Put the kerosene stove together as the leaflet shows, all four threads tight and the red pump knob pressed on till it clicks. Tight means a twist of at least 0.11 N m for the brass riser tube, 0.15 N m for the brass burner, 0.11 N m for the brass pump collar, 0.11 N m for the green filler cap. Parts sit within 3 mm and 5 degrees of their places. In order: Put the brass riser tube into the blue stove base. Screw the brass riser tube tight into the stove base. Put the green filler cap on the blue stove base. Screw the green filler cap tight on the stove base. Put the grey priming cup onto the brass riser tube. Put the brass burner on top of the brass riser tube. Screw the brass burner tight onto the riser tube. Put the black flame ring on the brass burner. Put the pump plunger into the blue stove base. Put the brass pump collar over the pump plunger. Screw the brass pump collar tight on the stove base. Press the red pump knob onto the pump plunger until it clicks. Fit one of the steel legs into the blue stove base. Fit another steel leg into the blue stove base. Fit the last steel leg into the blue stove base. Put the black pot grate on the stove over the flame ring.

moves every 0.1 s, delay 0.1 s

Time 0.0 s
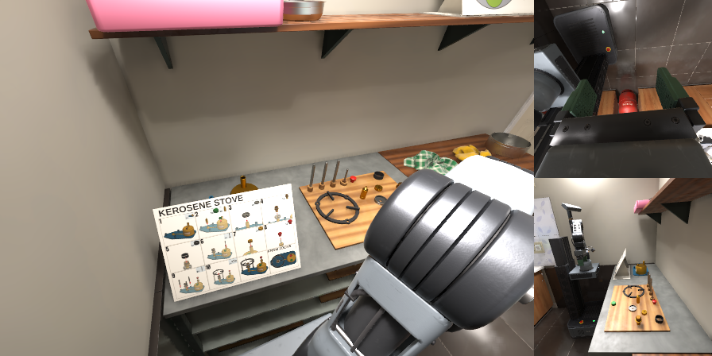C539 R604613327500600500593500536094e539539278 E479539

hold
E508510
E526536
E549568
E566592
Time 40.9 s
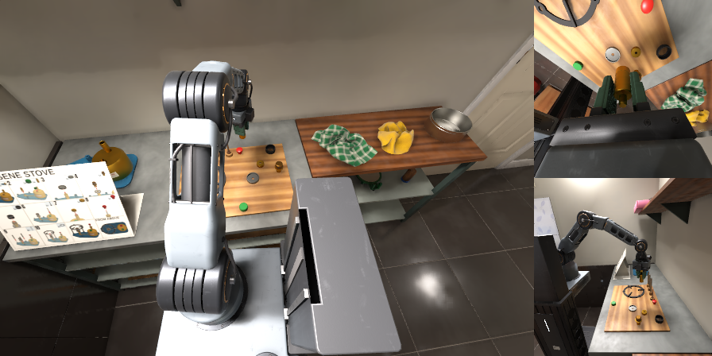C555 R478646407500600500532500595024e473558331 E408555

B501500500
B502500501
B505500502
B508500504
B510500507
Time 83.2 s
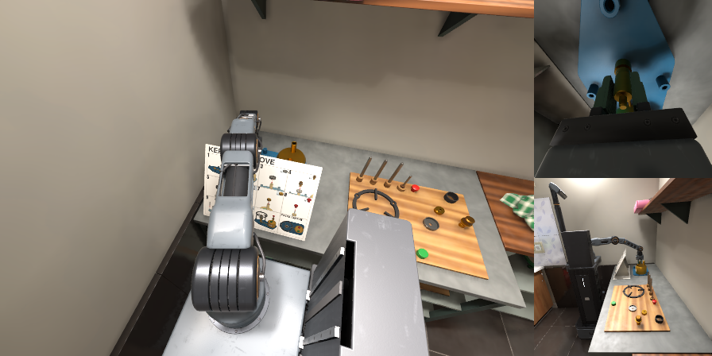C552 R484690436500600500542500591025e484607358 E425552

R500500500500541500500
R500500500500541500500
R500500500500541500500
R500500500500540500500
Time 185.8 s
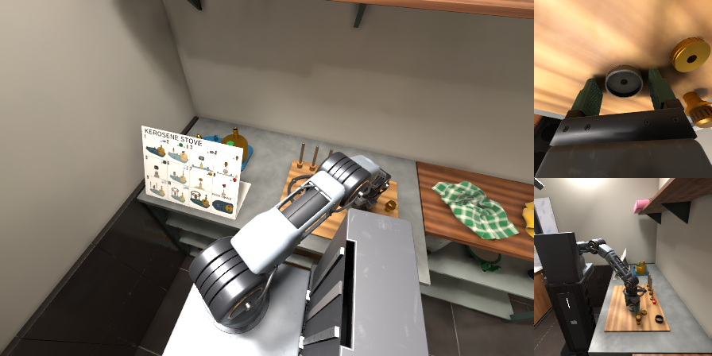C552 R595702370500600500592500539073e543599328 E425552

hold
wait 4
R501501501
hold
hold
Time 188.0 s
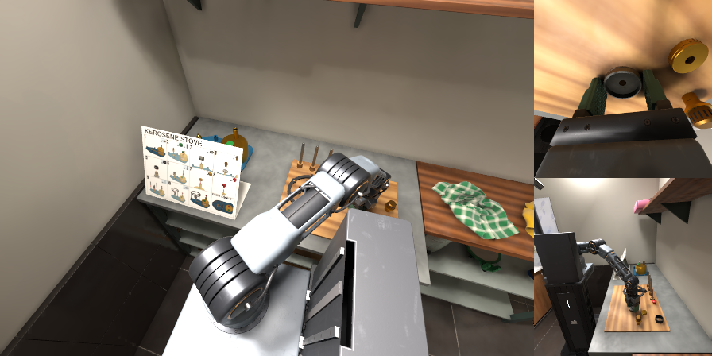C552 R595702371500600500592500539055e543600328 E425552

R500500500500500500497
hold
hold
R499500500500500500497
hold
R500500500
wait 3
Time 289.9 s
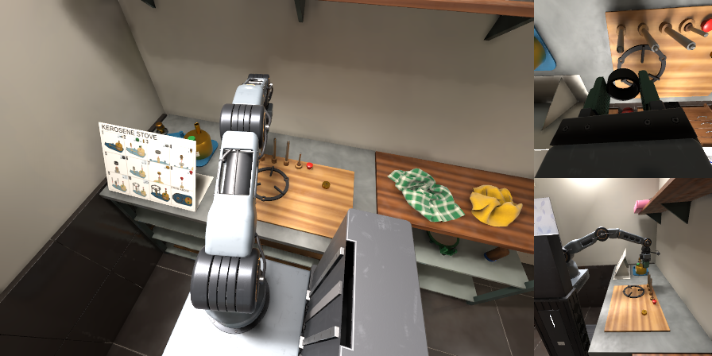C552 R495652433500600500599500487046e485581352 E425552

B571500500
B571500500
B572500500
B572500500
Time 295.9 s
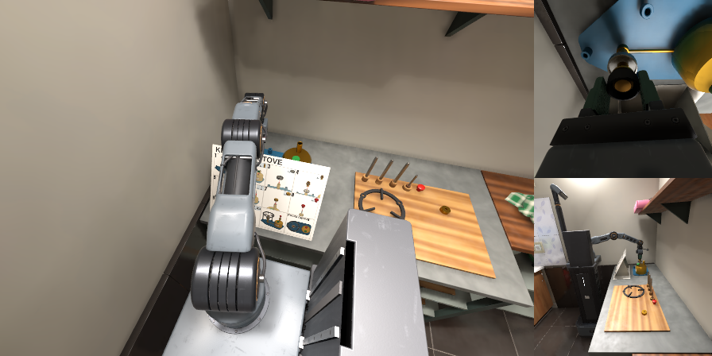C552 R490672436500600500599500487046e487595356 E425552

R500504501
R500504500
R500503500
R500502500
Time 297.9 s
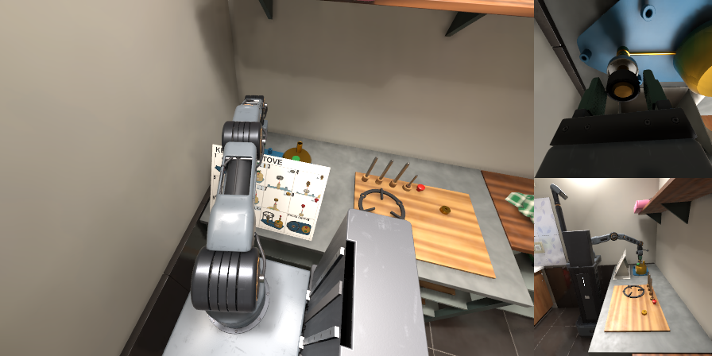C552 R490674436500600500599500487058e487596356 E425552

R501488500500499500500
R502477500500498500500
R506473499500496500500
R511475498500494500500
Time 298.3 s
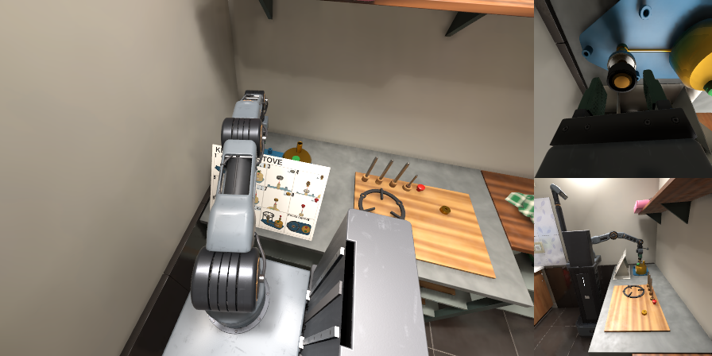C552 R492666436500600500600500491058e487592355 E425552

R519478496500490500500
R526481493500486500500
R531484493500485500500
R533487494500485500500
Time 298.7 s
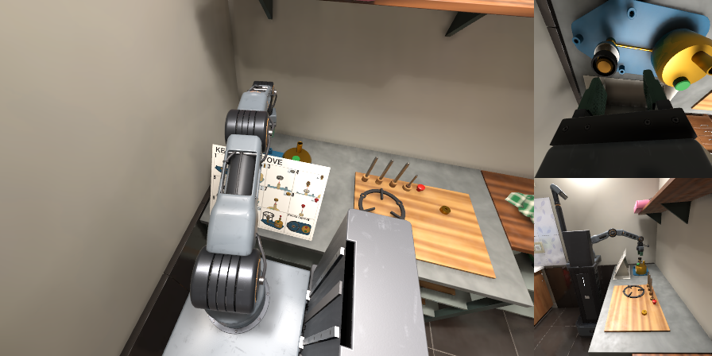C552 R502658434500600500600500510058e492585353 E425552

R533490493499484500500
R533491493499484500500
R534494492500484500500
R534496492500484499500
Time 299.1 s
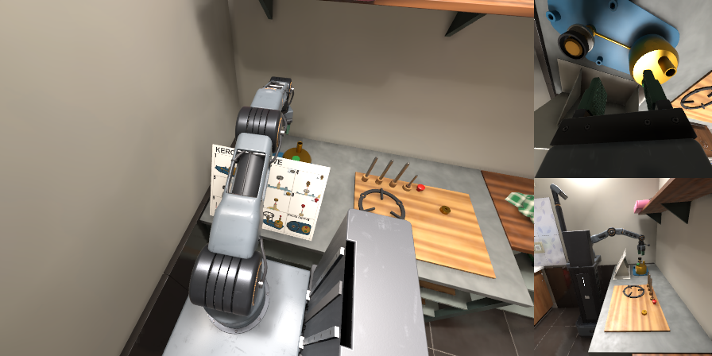C552 R517654431500600500594500534058e499583350 E425552

R534497491500484499500
R534498492500485500500
R532500492500485500500
R530501492500485500500
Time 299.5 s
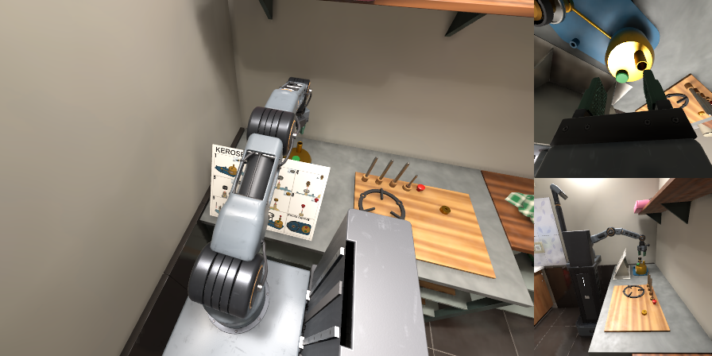C552 R531653427500600500583500555058e506583349 E425552

R526501492500486500500
R522500492500488500500
R518500494500492500500
R513500496500495499500
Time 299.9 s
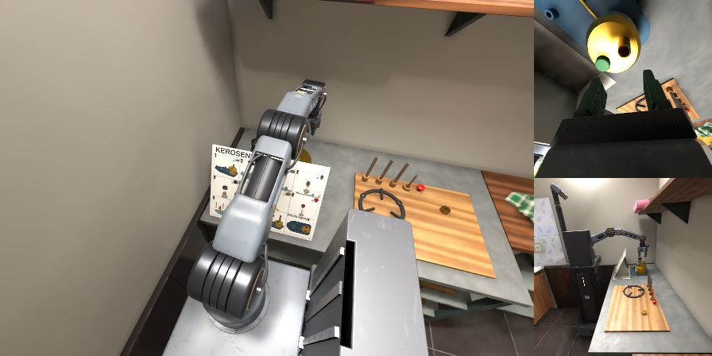C552 R541653424500600500572500569058e511583347 E425552

R508500498
R502499499500499500500
R500500500
hold
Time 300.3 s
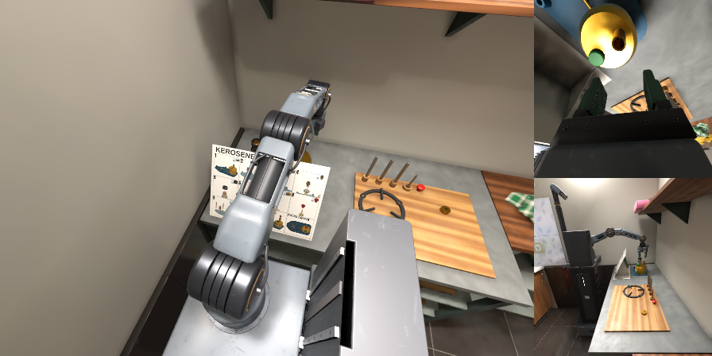C552 R544653423500600500571500571058e512584347 E425552

hold
hold
B496500499
B492500498
B492500498
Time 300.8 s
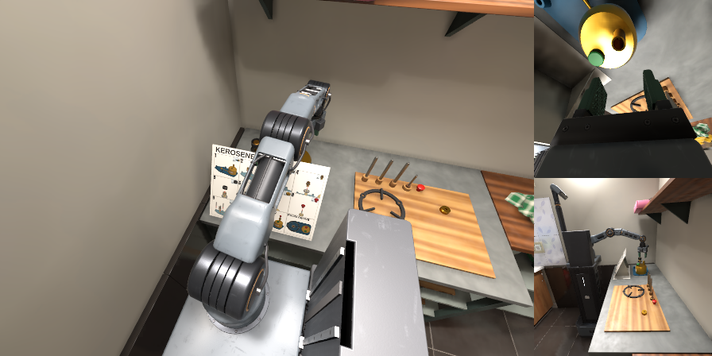C552 R544653423500600500571500571058e513584347 E425552

B495500498
B492500499
B485500500
B476500500
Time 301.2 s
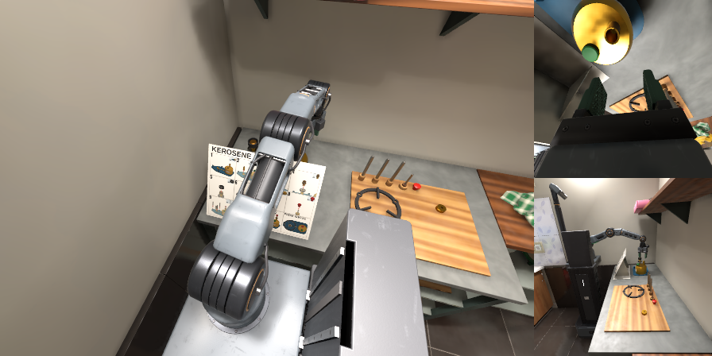C552 R544653423500600500571500571058e513584347 E425552

B467500500
B460500500
B453500500
B447500500
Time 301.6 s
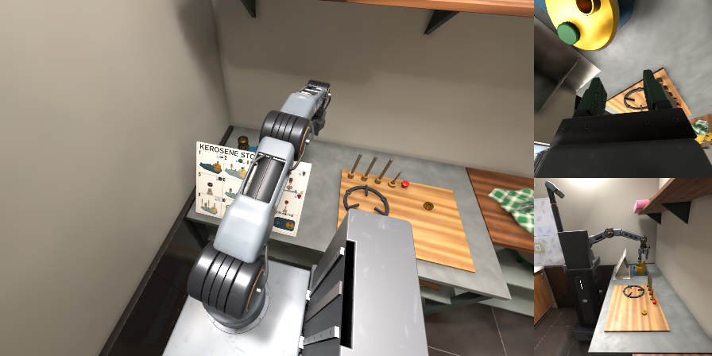C552 R544653423500600500571500571058e515584346 E425552

B441500500
B437500500
B434500500
B432500499
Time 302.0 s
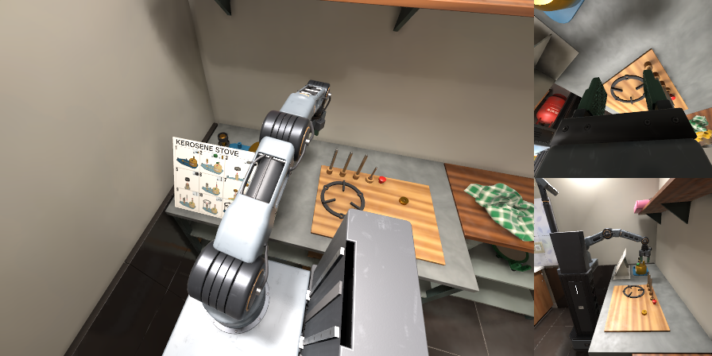C552 R544653423500600500571500571058e515584346 E425552

B430500499
B430500499
B431500500
B434500500
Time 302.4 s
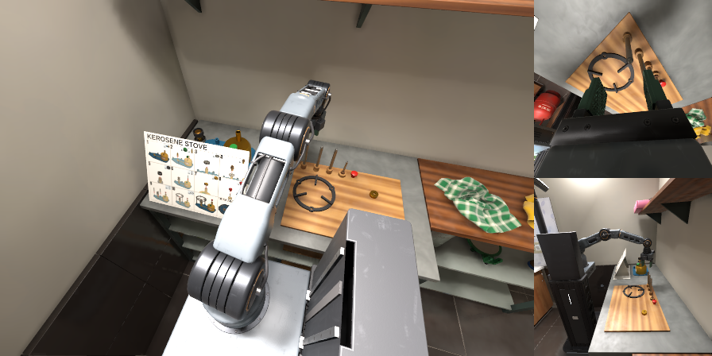C552 R543653423500600500571500571058e515584346 E425552

B437500500
B440500500
B445500500
B451500500
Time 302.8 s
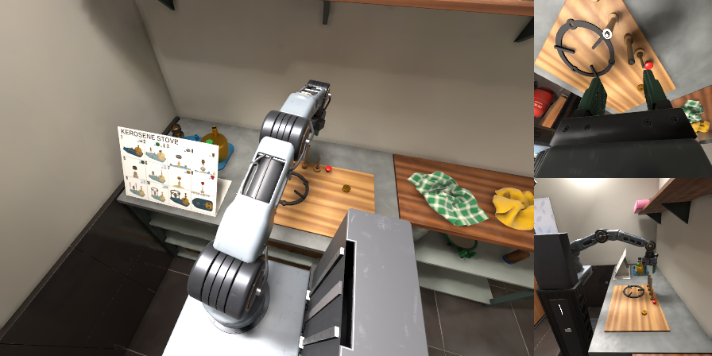C552 R544653423500600500571500571058e514584346 E425552

B459500500
B465500500
B473500500
B481500499
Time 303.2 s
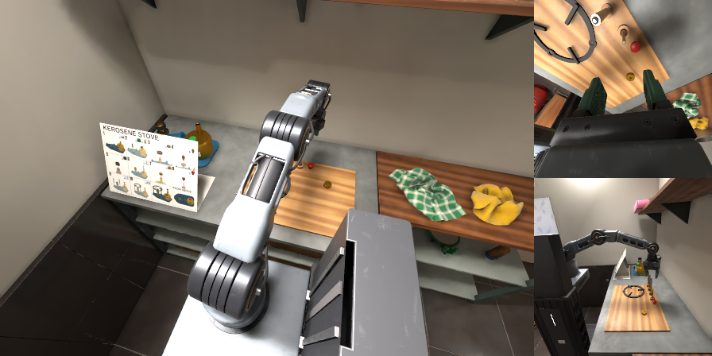C552 R543653423500600500571500571058e512584347 E425552

B490500500
hold
hold
hold
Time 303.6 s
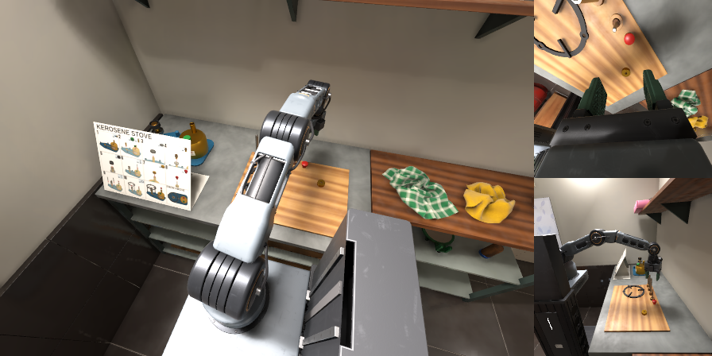C552 R544653423500600500571500571058e512584347 E425552

hold
R498502501500497500497
R496505503500493500500
R494508505500489500500
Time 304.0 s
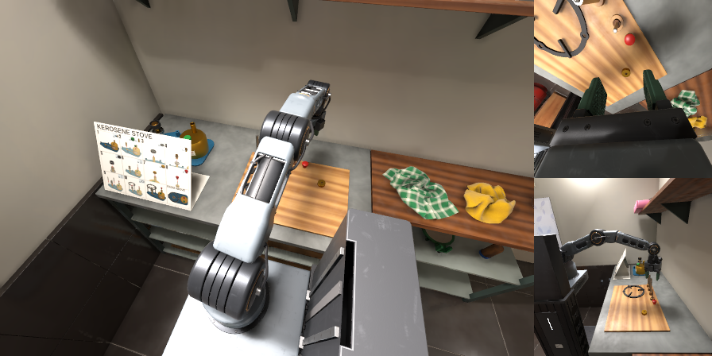C552 R543654424500600500568500573058e511585348 E425552

R493510506500487500500
R492510506500486500497
R493510506500486500500
R493509506500486500497
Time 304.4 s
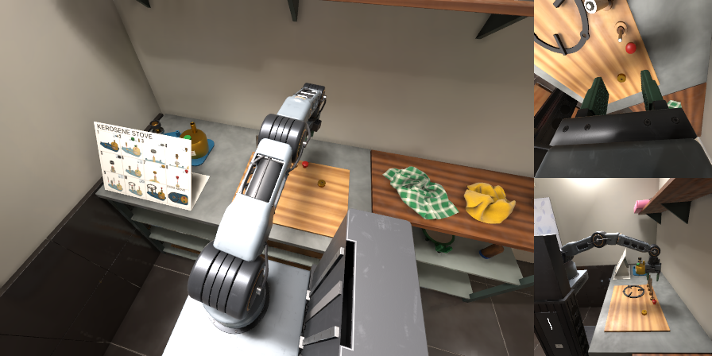C552 R540658426500600500552500585052e510589350 E425552

R493509506500486500500
R493508506500488500497
R495508504500490500500
R496505503501492500497
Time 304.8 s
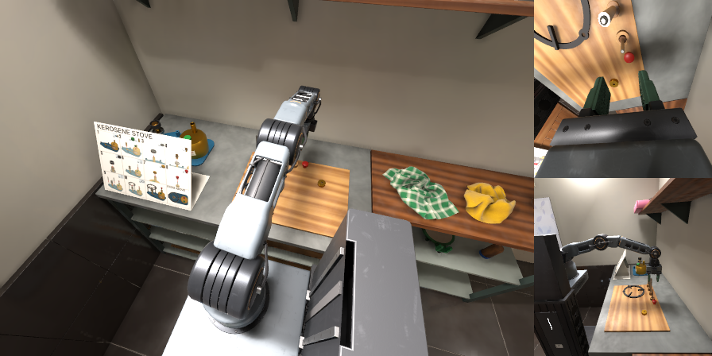C552 R537662429500600500535500594046e509593351 E425552

R496504502501495500500
R498502501500498500497
R499501500
R500499500500500500497
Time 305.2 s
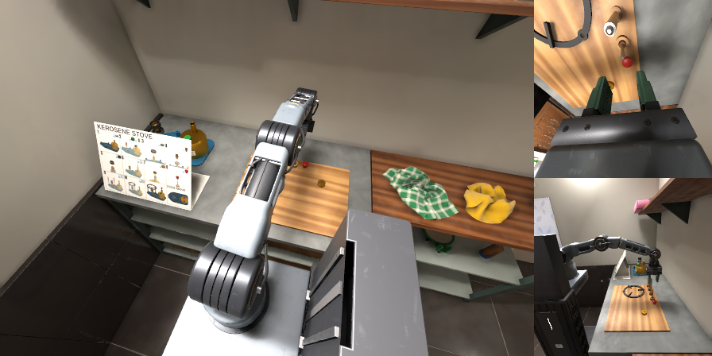C552 R536664429500600500529500596040e509594352 E425552

hold
R500500500500500500497
hold
R500500500500500500497
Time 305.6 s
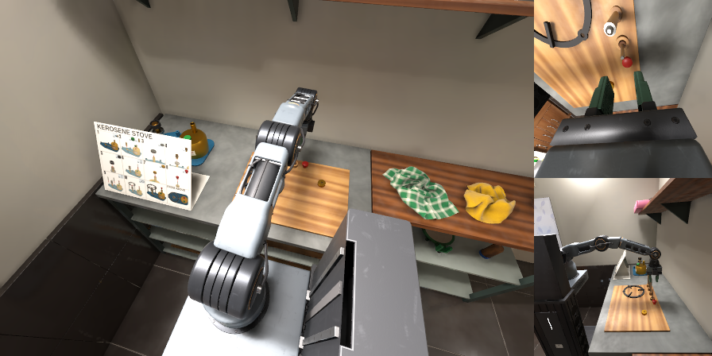C552 R536664429500600500529500596034e508594352 E425552

R500501500
R500504500
R500508499500499500500
R500511499
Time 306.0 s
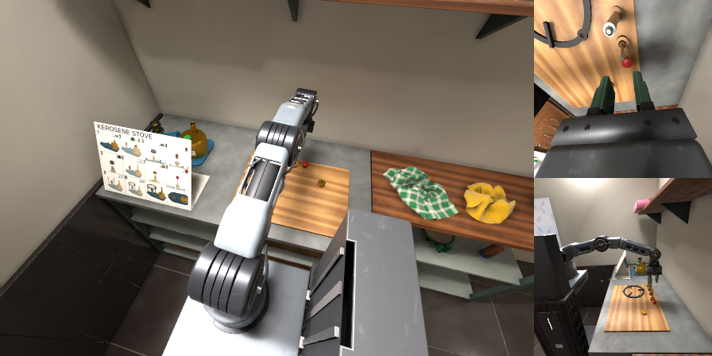C552 R536665429500600500528500596031e509595352 E425552

R500512499500499500500
R500512500500499500503
R500512501500499500500
R500512501500499500500
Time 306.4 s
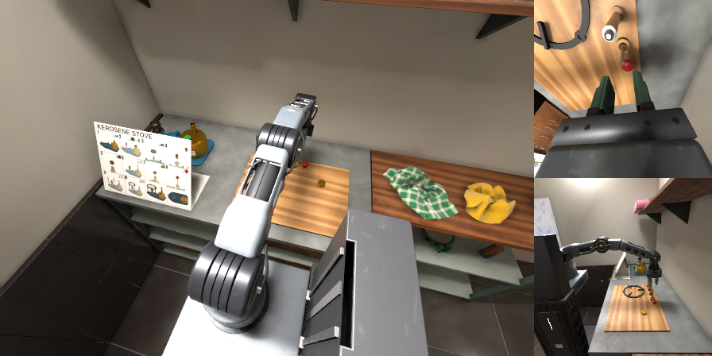C552 R536670429500600500527500596031e509598352 E425552

R500511501500499500500
R500510500500499500497
R499509500
R499506500
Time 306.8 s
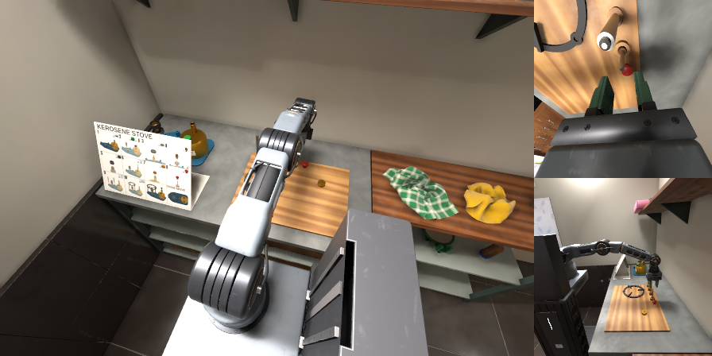C552 R536675429500600500525500597034e509601353 E425552

R500503500500500500497
hold
R500500500
hold
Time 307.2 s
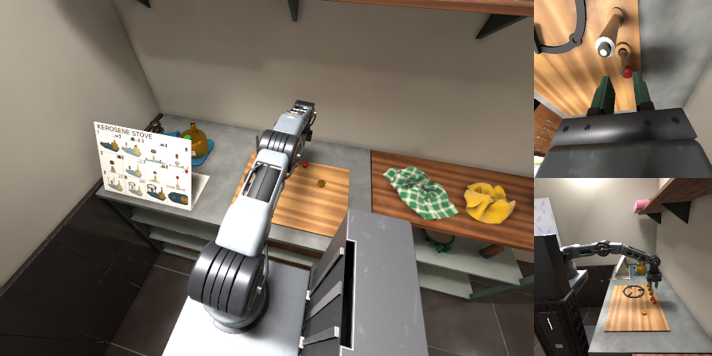C552 R536676429500600500525500597030e509602353 E425552

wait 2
R500502500
R500504501
R500506501
R500508501
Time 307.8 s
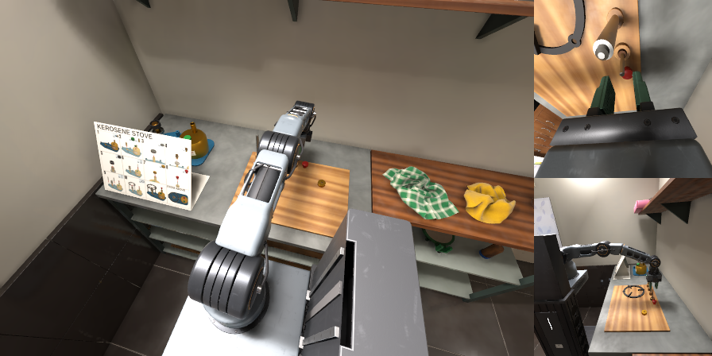C552 R536678430500600500525500597030e509604353 E425552

R500509500
R500510499
R500509500
R500508500
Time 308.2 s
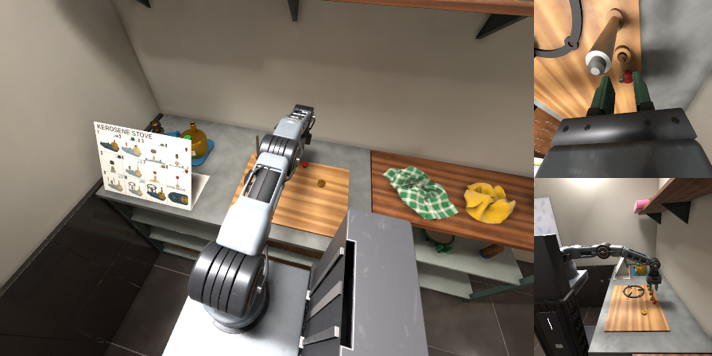C552 R536682430500600500525500597030e509607353 E425552

R500507500
R500507500
R500505500
R500503501
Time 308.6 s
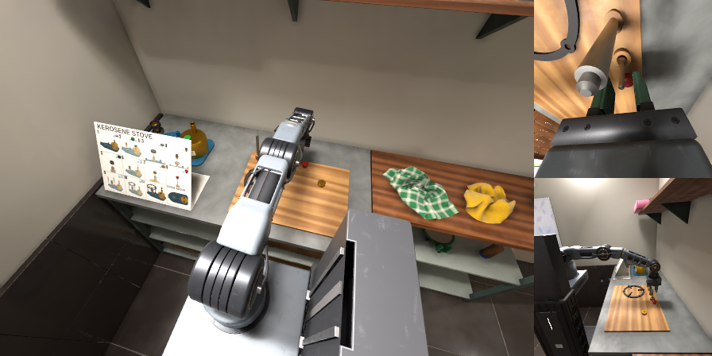C552 R536685430500600500525500597030e509610353 E425552

hold
hold
hold
R500499500501500500496
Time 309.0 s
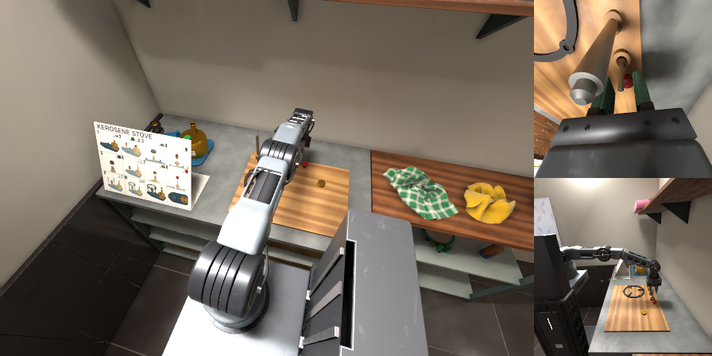C552 R536685430500600500525500597030e509611354 E425552

hold
R500500499
hold
R500500500500500500496
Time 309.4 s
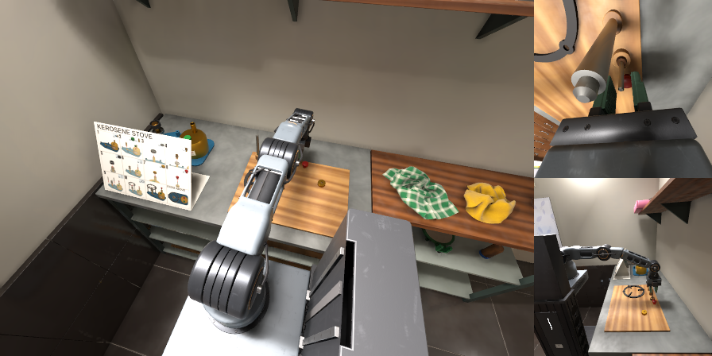C552 R536685430500600500525500597026e509609353 E425552

hold
R500500500499500500496
hold
R500500500500500500496
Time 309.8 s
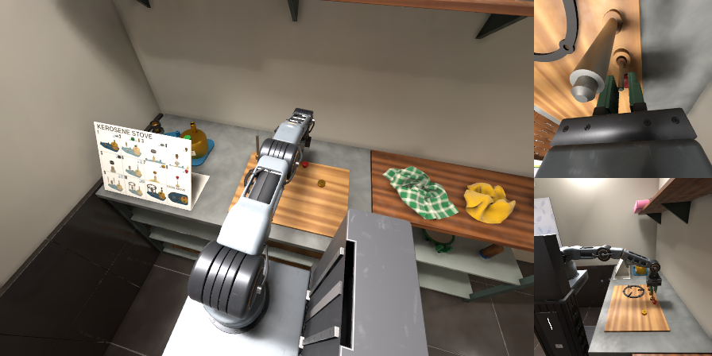C552 R536685430500600500525500597018e509611353 E425552

hold
R500500500500500500496
hold
R499500500500500500497
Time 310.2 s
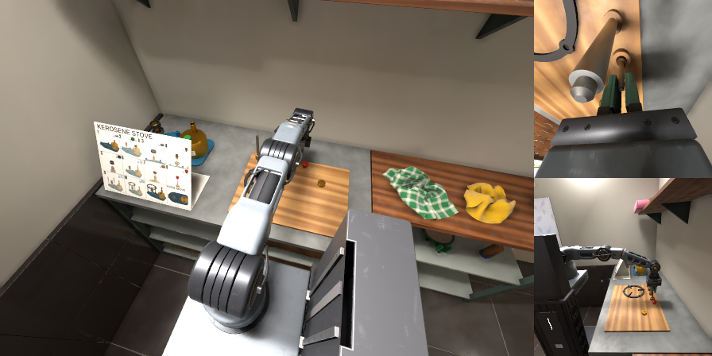C552 R536685430500600500525500597010e509611353 E425552

hold
R500499500
R500500500500500500497
hold
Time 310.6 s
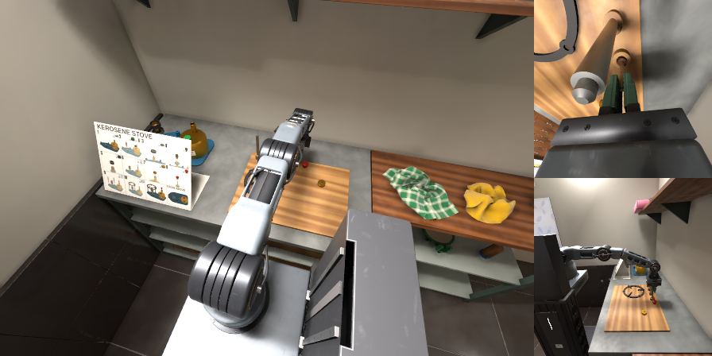C552 R536685430500600500525500597007e509610353 E425552

R500500500
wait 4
R500498500
R500496500
R500494500
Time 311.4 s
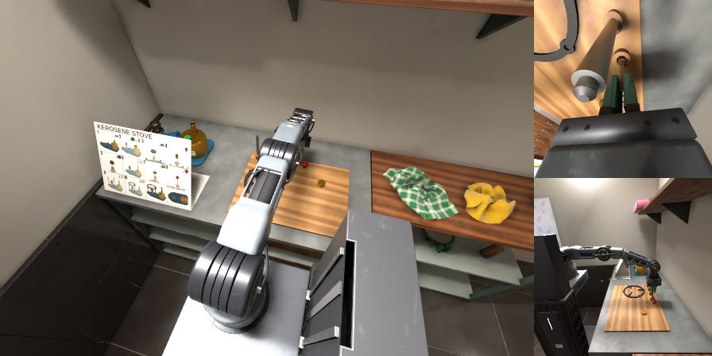C552 R536684430500600500525500597007e509609353 E425552

R500493500
R500493500
R500493501
R500494501
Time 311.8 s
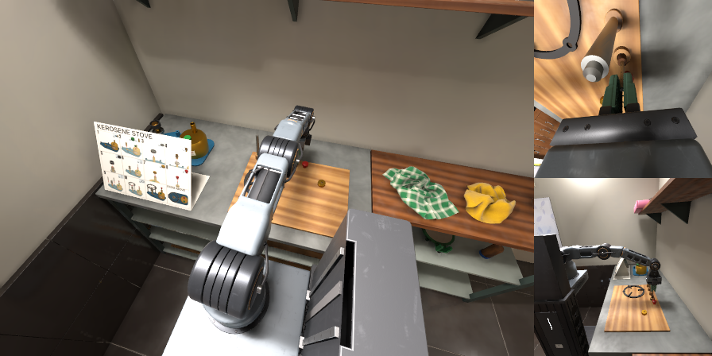C552 R536681430500600500525500597007e509607353 E425552

R500495500
R500496500
R500497500
hold
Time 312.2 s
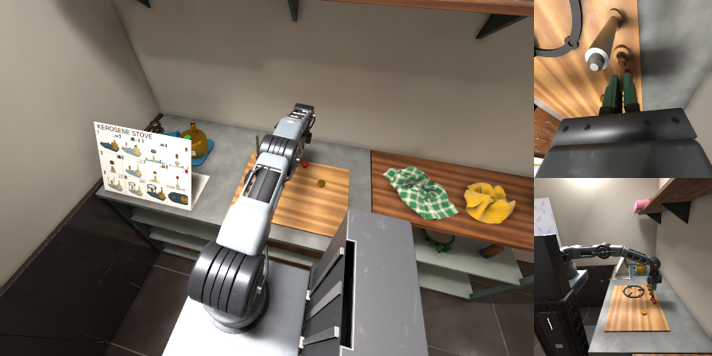C552 R536680430500600500525500597007e509606353 E425552

hold
hold
R501489499
R501478498
R501469497
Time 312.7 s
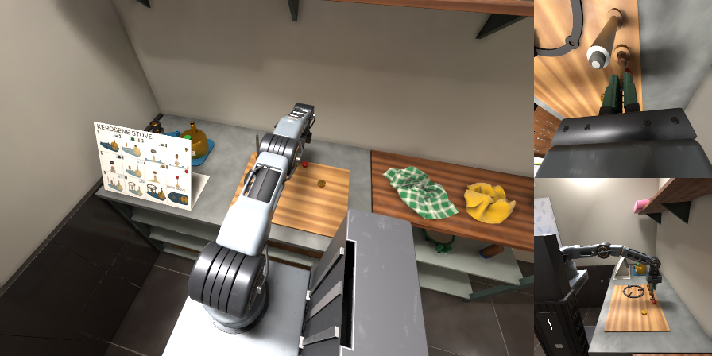C552 R536676430500600500525500597007e509601353 E425552

R500466497
R498462498
R495462498
R492463498
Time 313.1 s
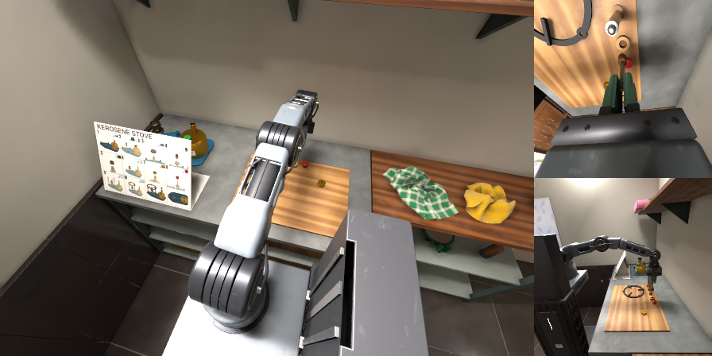C552 R535661429500600500525500597007e508590351 E425552

R490465499
R490469499
R492475499
R494480499
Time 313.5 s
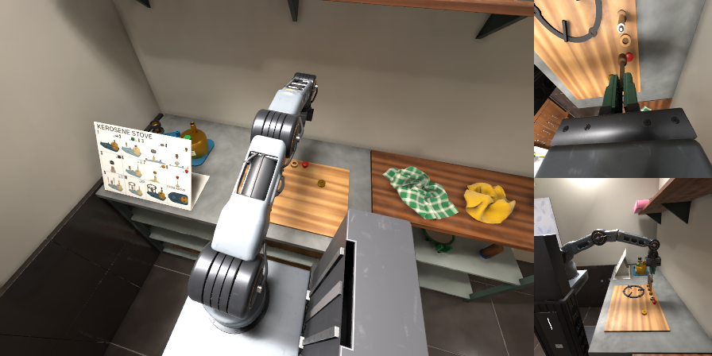C552 R531647428500600500525500597007e506582349 E425552

R495485499
R496492499
R498497499
hold
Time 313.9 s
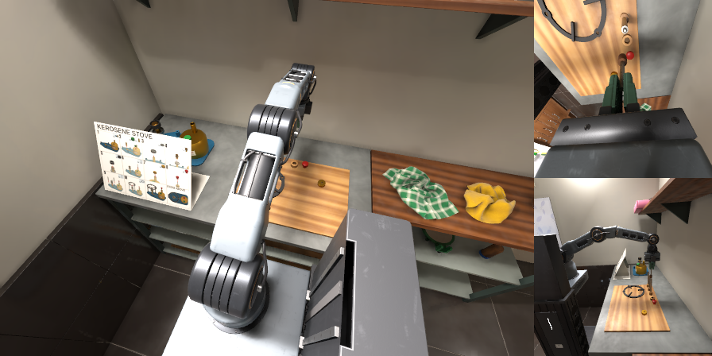C552 R530642428500600500525500597007e505580348 E425552

R500500500
hold
hold
hold
B502500500
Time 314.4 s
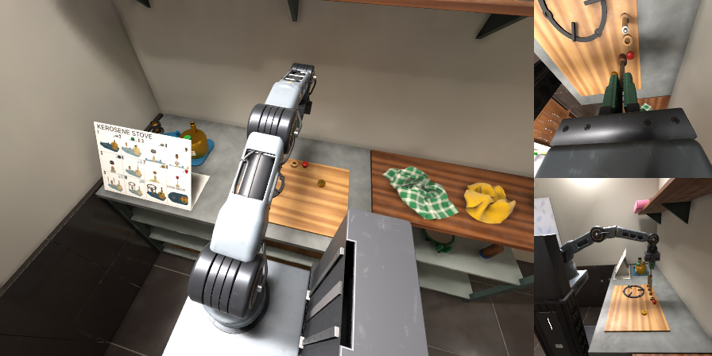C552 R530642428500600500525500597007e505580348 E425552

B508500500
B517500500
B527500500
B536500500
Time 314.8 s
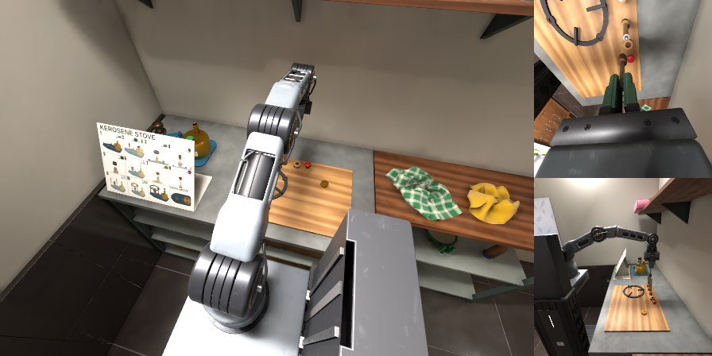C552 R529642428500600500525500597007e504580348 E425552

B543500499
B550500499
B556500499
B561500499
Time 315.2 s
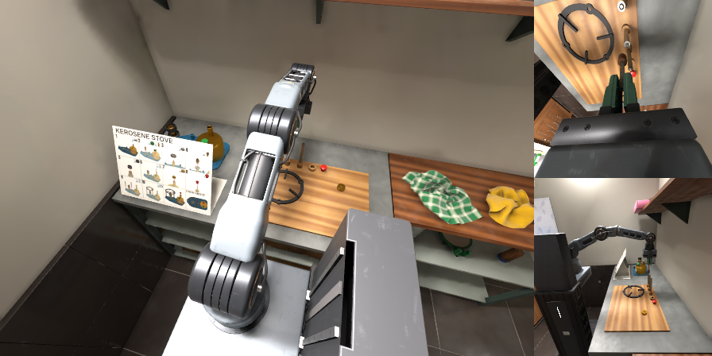C552 R529642428500600500525500597007e504580348 E425552

B565500499
B567500499
B569500499
B569500499
